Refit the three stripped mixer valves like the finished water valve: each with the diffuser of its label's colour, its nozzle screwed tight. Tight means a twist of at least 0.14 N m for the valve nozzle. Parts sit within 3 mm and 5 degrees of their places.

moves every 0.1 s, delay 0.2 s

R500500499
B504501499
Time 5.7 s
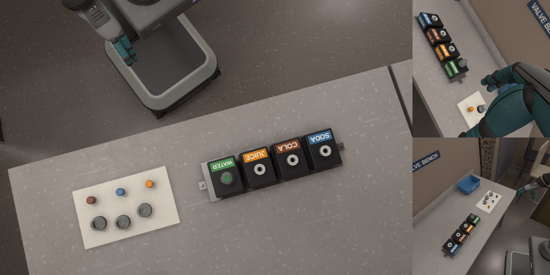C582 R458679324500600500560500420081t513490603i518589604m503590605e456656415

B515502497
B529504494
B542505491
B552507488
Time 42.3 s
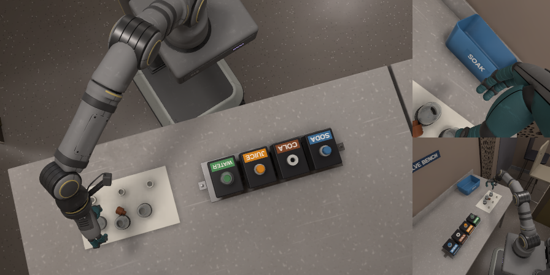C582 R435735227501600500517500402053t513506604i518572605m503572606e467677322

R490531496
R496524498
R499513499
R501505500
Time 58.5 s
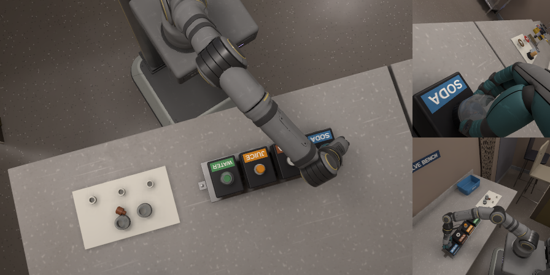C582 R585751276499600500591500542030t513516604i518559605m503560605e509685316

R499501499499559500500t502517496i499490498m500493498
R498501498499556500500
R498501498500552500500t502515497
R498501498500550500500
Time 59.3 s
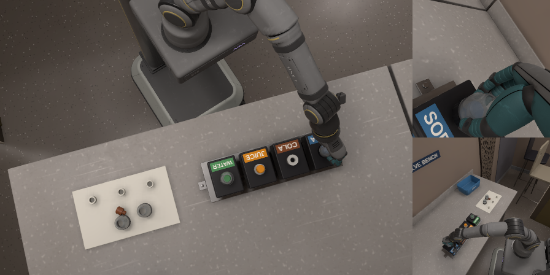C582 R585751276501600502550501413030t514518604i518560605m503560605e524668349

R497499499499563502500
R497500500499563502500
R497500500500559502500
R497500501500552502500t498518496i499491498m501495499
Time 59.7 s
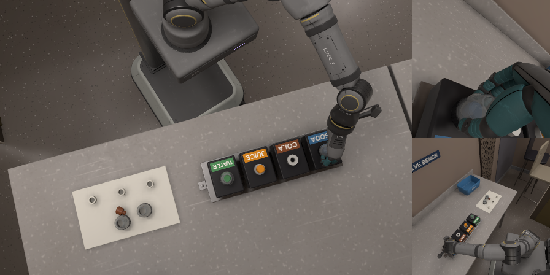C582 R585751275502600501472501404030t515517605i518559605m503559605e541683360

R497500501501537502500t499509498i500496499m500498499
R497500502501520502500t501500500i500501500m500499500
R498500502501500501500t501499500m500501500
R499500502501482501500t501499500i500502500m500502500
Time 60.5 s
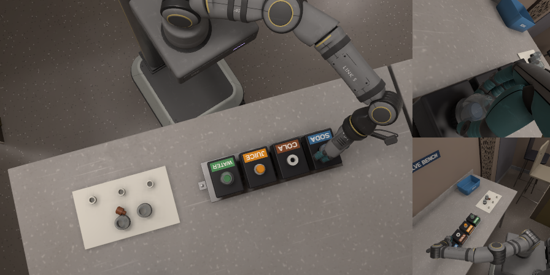C582 R585751275501600500428501431035t515513605i518561605m503561605e547696351

R500501501500436500500t499498500i500505500
R500502502500436500500
R500500501500439500500t499501500
R501499501499444500500
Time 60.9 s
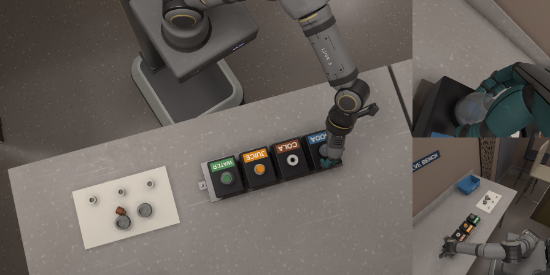C582 R585751275500600501498501400046t514509605i518567605m503568605e537678359

R501497500499449499500
R501497500499450499500
R500496500500449499500
R501496499500447499500e470516454
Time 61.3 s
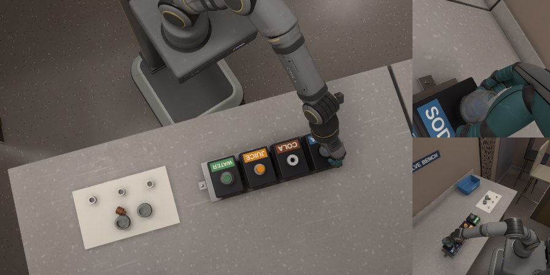C582 R585752276499600501566501424046t513510605i518568605m503569605e519667344

R501496499501442499500
R501498500501438498500
R499498499501436498500
R498499499501438499500t500505500i500495500m500495500
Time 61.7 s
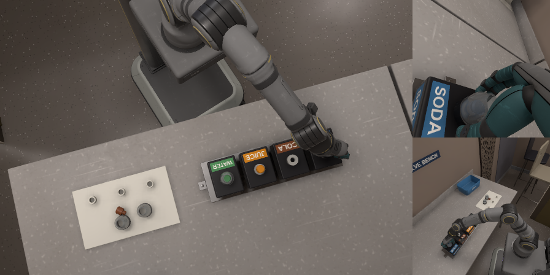C582 R585751276498600499598502482046t513510605i518568605m503569605e508672327

R498499499501444499500
R499500499501456500500t500505500i500495500m500495500
R498501499501473500500t500504500i500495500m500495500
Rt500505500i500495500m500495500
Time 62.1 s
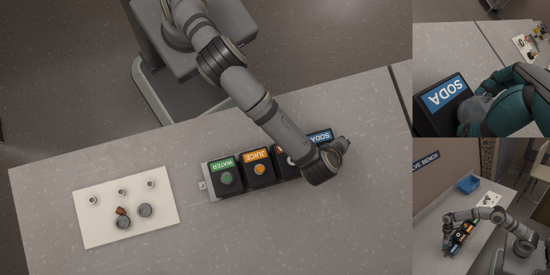C582 R585751276500600499582501557040t513513605i518565605m503565605e512689314

Rt499500500i500495500m500495500
Rt500501500i500499500m500499500
Rt500507499i500497499m500498499
Rt501514497i500494498m500497498
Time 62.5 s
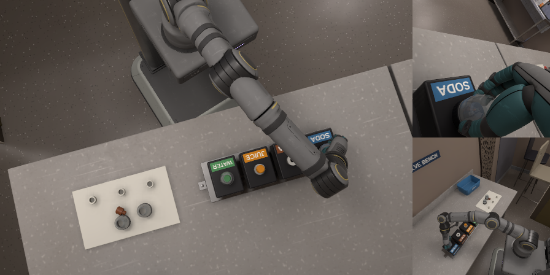C582 R585751276500600500566500575033t513515605i518560605m503561606e517698312

Rt501518496i500490498m500494498
R500499500500511500500
R500499500500525500500i499490498m500493498
R500499500500542500500
R500499500500553500500
R500499499499560500500
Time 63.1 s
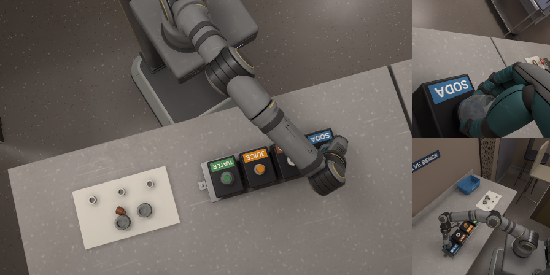C582 R585751276499600500576500565030t513517605i518559605m503560605e514693313

R500500499499561500500
R499500499499560500500
R498501499500558500500
R498501498500555500500
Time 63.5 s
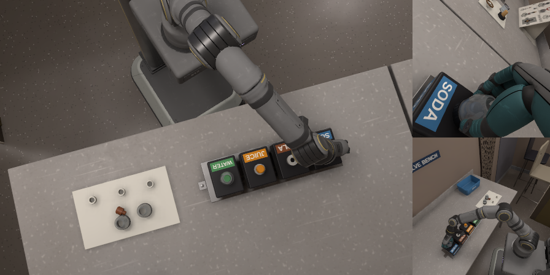C582 R585751276499600500600501497030t513517605i518559605m503560605e506675323

R498501498499552500500
R498501498499550501500
R498501498500552501500
R498500498499554502500e553526550
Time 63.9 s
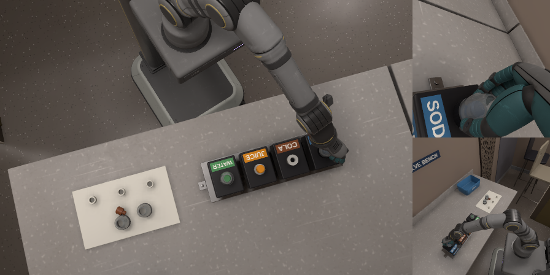C582 R585752276500600501573501431030t513518604i518560605m503561605e516667341

R498499499498549502500
R498499499498539502500
R497499499499532501500
R497500499499530502500
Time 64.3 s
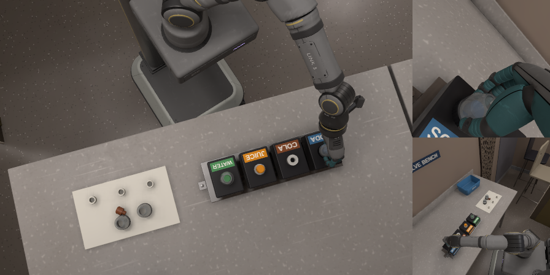C582 R585751276501600501514501401030t514518604i518560605m503560605e534674358

R497500500500530502500
R497500500500529502500
R496500500500523502500
R496500500500517502500t505516496i498490497
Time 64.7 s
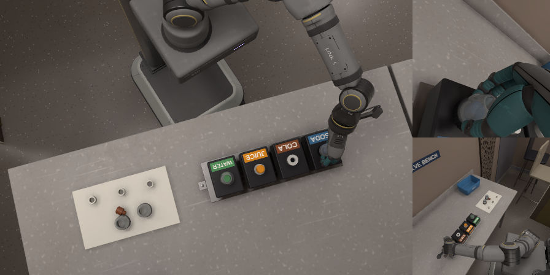C582 R586751275501600500474500403030t511518604i519559605m503560605e541683360

R496500501500512501500
R497500501500510501500t507517496m501495499
R497500501501510501500
R498499501501510502500
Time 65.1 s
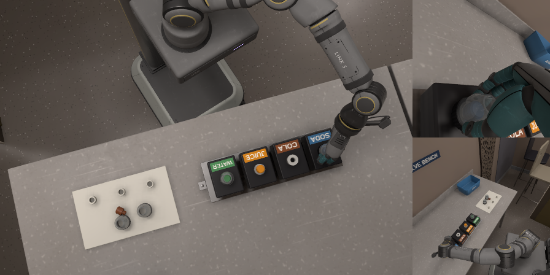C582 R585751275501600500451500413030t509517604i519559605m503559605e545689358

R498500501501510502500t509518496
R498500501500510501500
R498500501500511501500
R499499500500497500500t512518496m499495499
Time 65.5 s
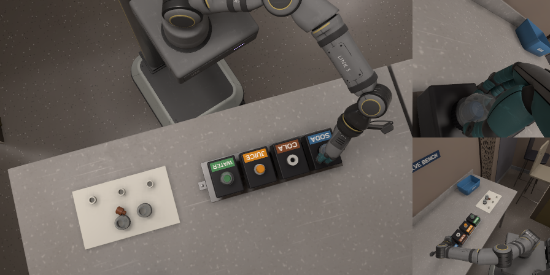C582 R585751275501600500441500419030t508517604i519559605m504559605e546692356

hold
Rt514518496
hold
hold
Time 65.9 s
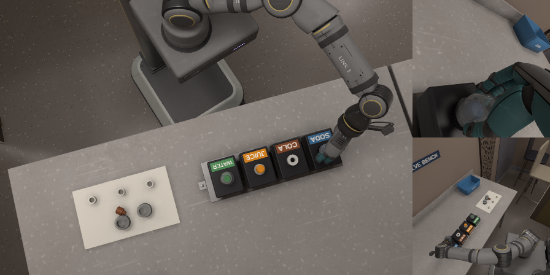C582 R585751275501600500441501420030t509517604i519559605m503559605e546692356

Rt507510498i499494499m500497499
Rt500501500i500499500m500499500
Rt500499500i500501500m500501500
Rt500498500i500501500m500502500
Rt501498500i500502500m500502500
Rt501498500i500503500m500503500
Rt502493500i499509500m500508500
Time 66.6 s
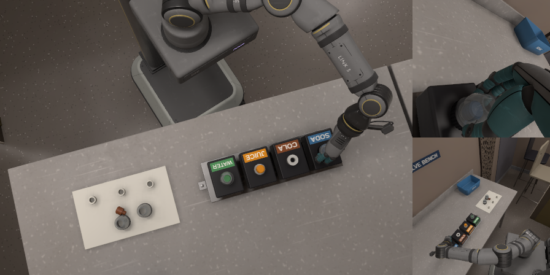C582 R585751275501600500441500419034t508514604i519561605m503561605e546692356

Rt503492500i499510500m500510500
Rt503494500
hold
hold
Rt501500500
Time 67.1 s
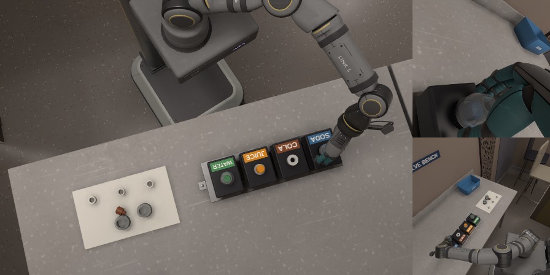C582 R585751275501600500441500419051t511507604i518570605m503570606e546692356

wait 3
R499499499
R499495499
R499487499
R498477499
R497467499
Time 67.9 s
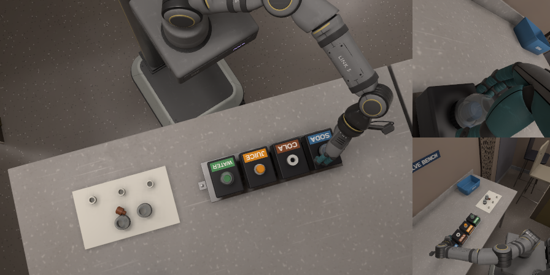C582 R585750275501600500441500419053t512507604i518571605m503572605e546692356

R489462496500501500500
R475461491
R460469486500502500500
R449482482
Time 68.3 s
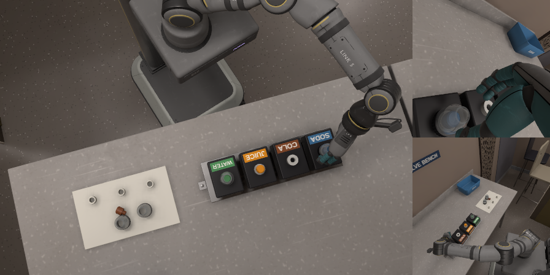C582 R583738274501600500440500420053t512507604i518571605m503572605e543688355

R443493480501502501500
R441498479501502501500
R441500479500503501500
R441500479
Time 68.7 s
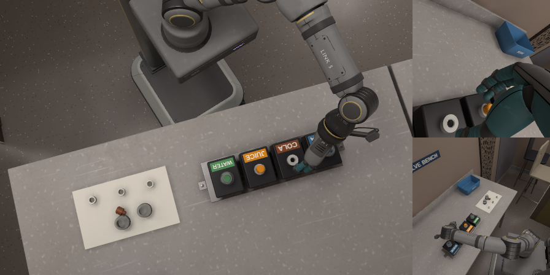C582 R564732268501600500439501421053t512507604i518571605m503572605e537678357

R441500480500502500500
R441499480500503500500e487490493
R442499479
R442500479500503501500
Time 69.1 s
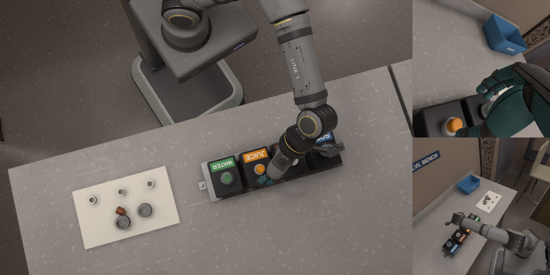C582 R541732260501600500436501423053t512507604i518572605m503572605e530672355

R441500479
R441500479500502500500
R441499479500502500500
R442499480499503500500
